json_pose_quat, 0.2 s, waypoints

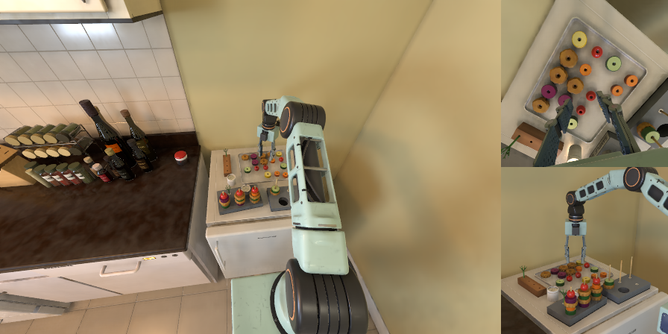R 688 -43 94, -1 1 -100, -64 -77 0, 55. Base. Camera 0 125 719, 69 -8 -72, -12 -99 0
{"arm": {"position": [0.688, -0.043, 0.094], "rotation": [0.001, -0.940, 0.342, 0.007], "gripper": 0.055}, "base": [0.000, 0.000, 0.000]}

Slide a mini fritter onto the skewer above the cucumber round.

{"arm": {"position": [0.719, -0.042, 0.066], "rotation": [0.001, -0.939, 0.343, 0.001]}}
